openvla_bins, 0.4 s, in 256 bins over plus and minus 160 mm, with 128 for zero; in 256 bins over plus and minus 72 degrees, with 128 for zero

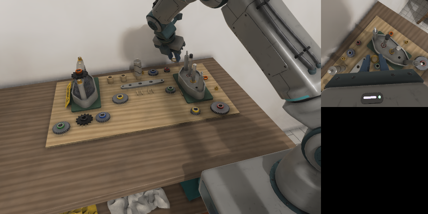R 57 -205 957, 27 39 88, 85 34 -41, 25. Base. Camera 613, -1 -77 -64

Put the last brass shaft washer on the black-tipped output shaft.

160 106 127 128 150 146 0 128 128 128
